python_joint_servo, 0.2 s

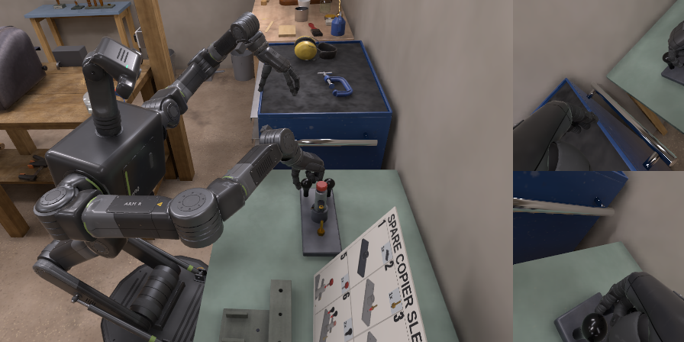R joints 107 -2 -91 74 -105 60 -142, 545 183 891, 0 0 -100, 73 69 0, 23, tips 15 21 125, 15 73 125, 6 45 71, -10 42 64, -22 40 57. L joints 27 93 25 114 94 -93 25, 393 430 1058, 0 0 -100, -100 0 0, 96, tips 15 12 123, 21 -106 124, 4 -106 125, -13 -107 122, -28 -104 102. Torso joints 175. Base. Camera 681 -625 1617, -26 72 -64, 95 30 -6
right.servo_j([1.861, -0.039, -1.591, 1.285, -1.837, 1.046, -2.474])
right.gripper.move(0.023)
right.move_thumb(0.015, 0.021, 0.125)
right.move_index(0.015, 0.073, 0.125)
right.move_middle(0.006, 0.045, 0.071)
right.move_ring(-0.010, 0.042, 0.064)
right.move_little(-0.022, 0.040, 0.057)
left.servo_j([0.464, 1.615, 0.428, 1.982, 1.637, -1.620, 0.429])
left.gripper.move(0.096)
left.move_thumb(0.015, 0.012, 0.123)
left.move_index(0.021, -0.106, 0.124)
left.move_middle(0.004, -0.106, 0.125)
left.move_ring(-0.013, -0.107, 0.122)
left.move_little(-0.028, -0.104, 0.102)
torso.move(0.175)
base.move(0.000, 0.000, 0.000)

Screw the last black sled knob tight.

right.servo_j([1.877, -0.041, -1.577, 1.277, -1.820, 1.060, -2.485])
right.gripper.move(0.028)
right.move_thumb(0.015, 0.017, 0.125)
right.move_index(0.015, 0.077, 0.125)
right.move_middle(0.006, 0.045, 0.073)
right.move_ring(-0.010, 0.041, 0.065)
right.move_little(-0.021, 0.039, 0.059)
